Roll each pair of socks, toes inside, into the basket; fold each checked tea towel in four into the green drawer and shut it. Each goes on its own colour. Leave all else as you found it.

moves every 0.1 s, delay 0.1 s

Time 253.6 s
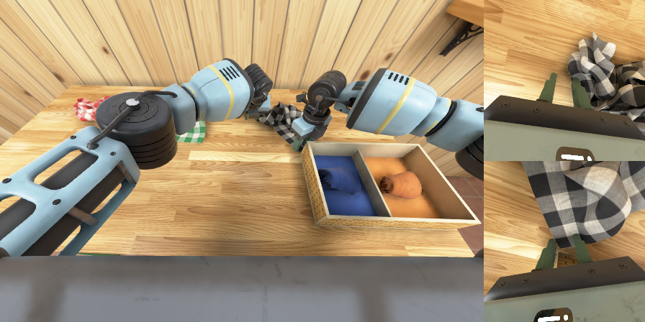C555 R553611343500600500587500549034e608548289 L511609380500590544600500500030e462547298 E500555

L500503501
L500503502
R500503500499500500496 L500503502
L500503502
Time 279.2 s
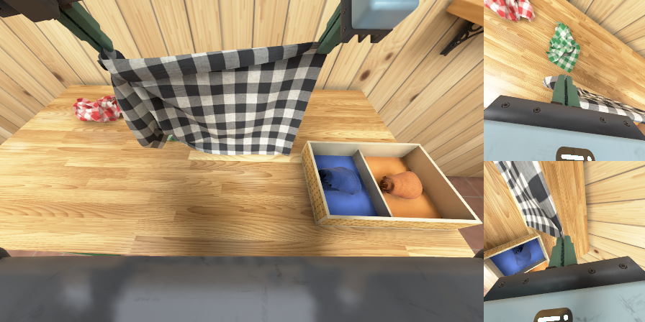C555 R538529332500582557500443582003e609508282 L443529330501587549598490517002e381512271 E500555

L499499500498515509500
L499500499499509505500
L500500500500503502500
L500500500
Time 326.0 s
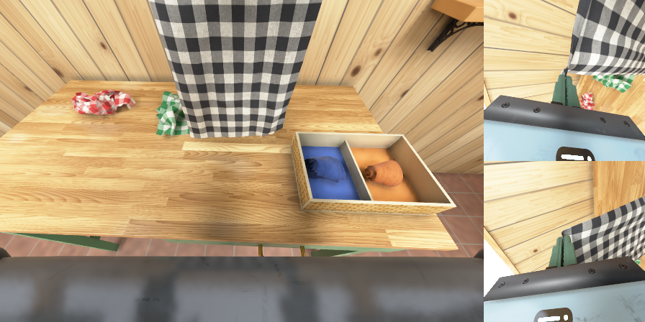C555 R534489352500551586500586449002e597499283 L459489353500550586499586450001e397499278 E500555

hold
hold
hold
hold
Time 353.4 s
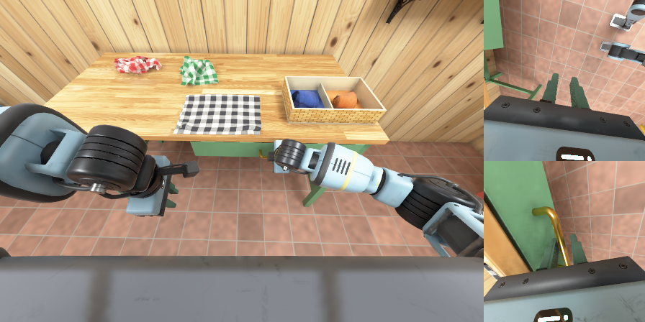C555 R536636349500584554499554416024e602582280 L458599290500599514501514401023e381541278 E500555

hold
R500500500500500500485
hold
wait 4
R500503493498500500500
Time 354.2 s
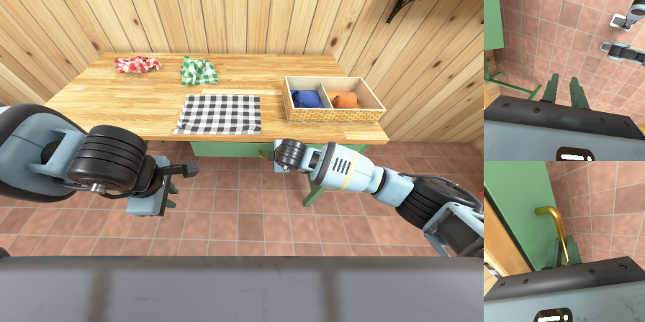C555 R536635349500584554499554416012e602582280 L458599290500599514501514401023e381541278 E500555

R500504486497500499500
R500505482496500499500e504499498
R500505480494500500500
R501505476491500500500
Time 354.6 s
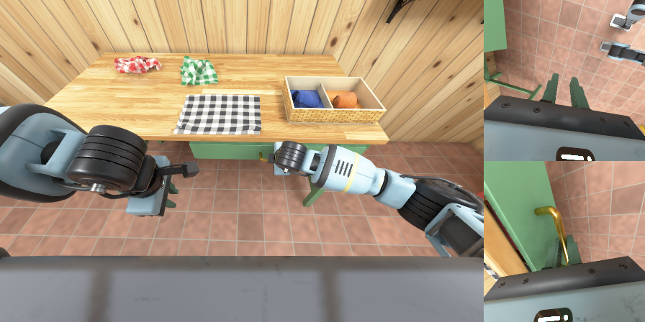C555 R536636345501585553499553415012e603582279 L458599290500599514501514401023e381541278 E500555

R501505471488500500500
R501505468487500500500
R500505467487500500500
R501504468486500500500e503499499
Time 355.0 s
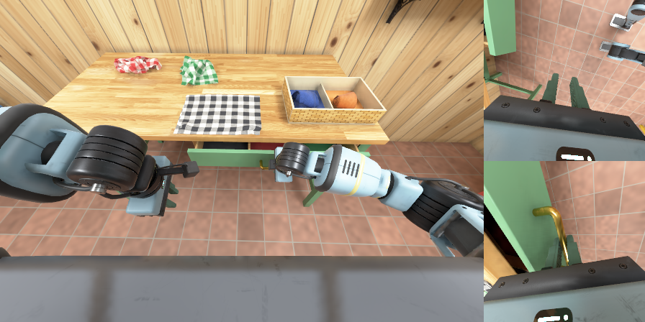C555 R536636334500592540499540408012e605582278 L458599290500599514501514401023e381541278 E500555

R501504468486500500500e503498500
R501503467487500499500
R501502465489500499500
R502502466492500500500
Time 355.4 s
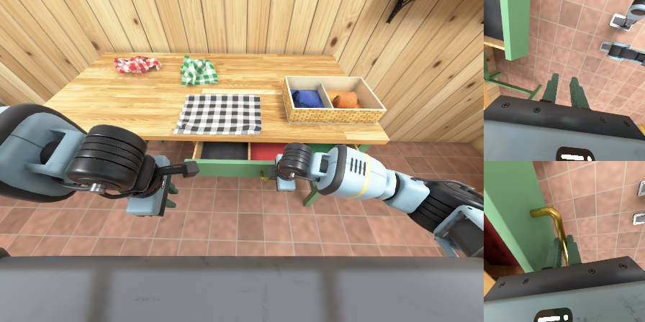C555 R535636321500597523499523403012e606581278 L458599290500599514501514401023e381541278 E500555

R502503468494500500500
R503503468495500499500
R503504468496500499500
R503503469496500499500e506502493
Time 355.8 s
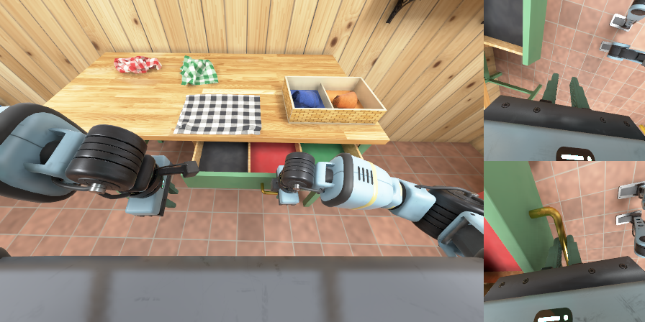C555 R535636308500599514499514401012e609583274 L458599290500599514501514401023e381541278 E500555

R503503472496500499500
R504502482
hold
hold
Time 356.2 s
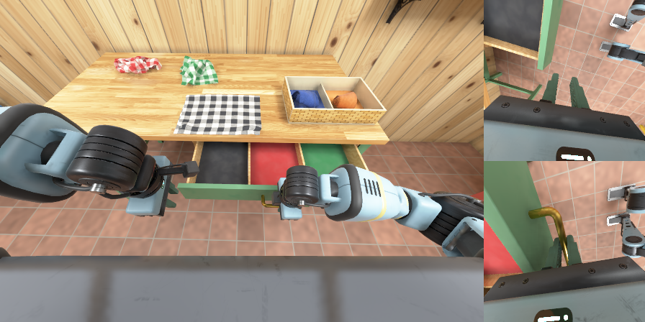C555 R535636297499599511499511401012e610584272 L458599290500599514501514401023e381541278 E500555

hold
R504502498499500499500
R504502495
R504502493
R503502493
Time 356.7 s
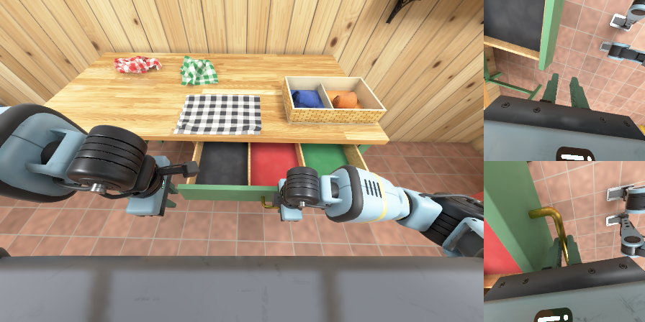C555 R535636296499599511499511401012e611585272 L458599290500599514501514401023e381541278 E500555

R503502493
R503502492
R504502492
R504502492
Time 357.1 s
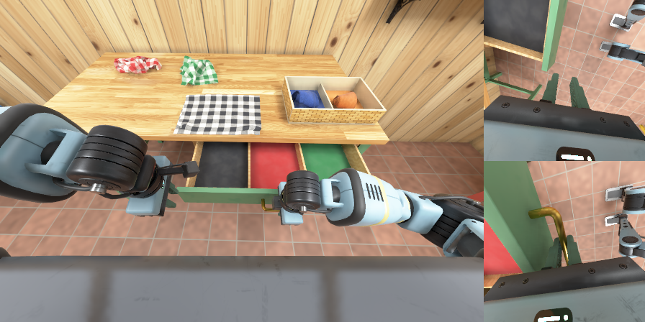C555 R535636294499599511499511401012e611585271 L458599290500599514501514401023e381541278 E500555

R504502493e501506494
R504502493e500508493
R504502493e501506494
R504502493e501505495
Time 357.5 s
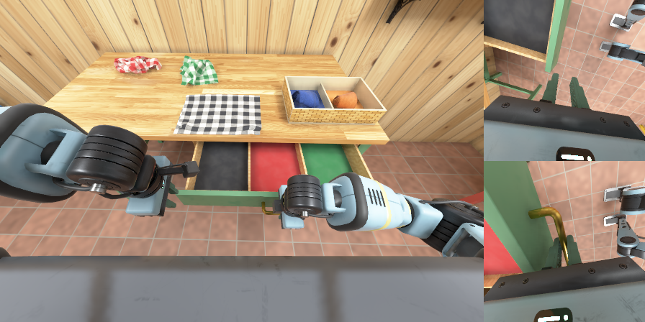C555 R535636291499599511499511401012e611587269 L458599290500599514501514401023e381541278 E500555

R504503493e501505494
R504503492e501506494
R504503493e500505494
R504503493e500505494
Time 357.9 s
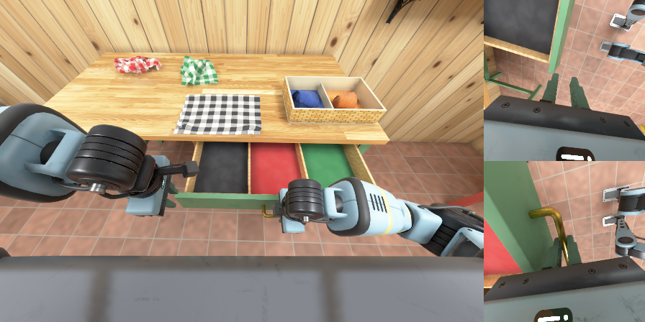C555 R535636289499599511499511401012e611589267 L458599290500599514501514401023e381541278 E500555

R503503493e500505494
R503503493e500505495
R503503493e500505495
R503503493e500505494
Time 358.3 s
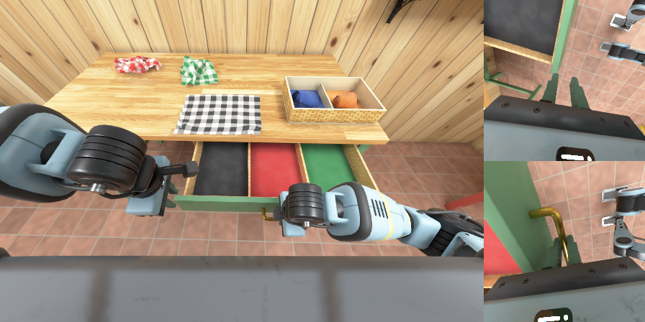C555 R535636287499599511499511401012e610591266 L458599290500599514501514401023e381541278 E500555

R503502493e500505494
R504502493e500505494
R504502492e501505494
R504502492e501504494
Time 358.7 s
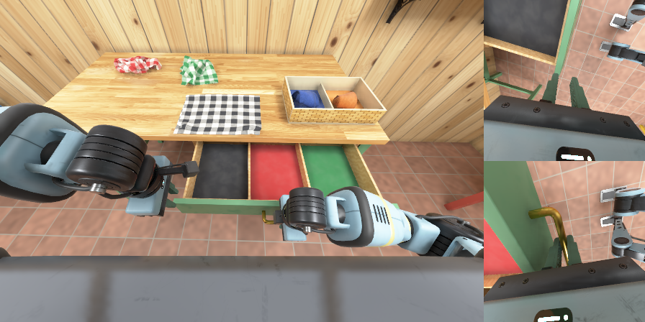C555 R535636284499599511499511401012e610594263 L458599290500599514501514401023e381541278 E500555

R504502493e500504494
R504502493e500504494
R504502493e500504494
R504502492e500504494
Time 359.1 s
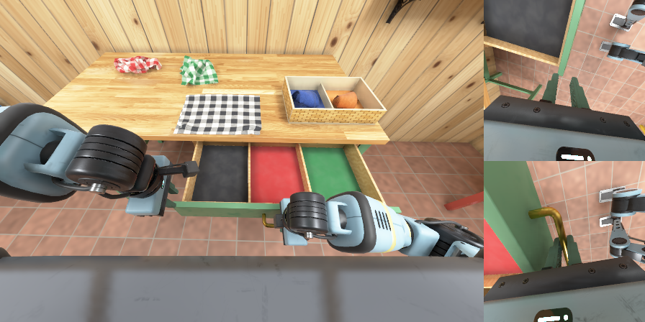C555 R535636281499599511499511401012e610595261 L458599290500599514501514401023e381541278 E500555

R504502493e500504494
R504502493e500504494
R504502493e501504494
R504502493e501503494
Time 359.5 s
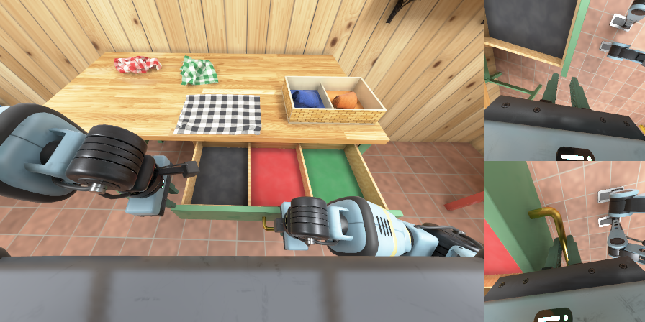C555 R535636279499599511499511401012e609597259 L458599290500599514501514401023e381541278 E500555

R504502493e501503495
R504502493e501503495
R504501493e501503494
R504501494e501503494
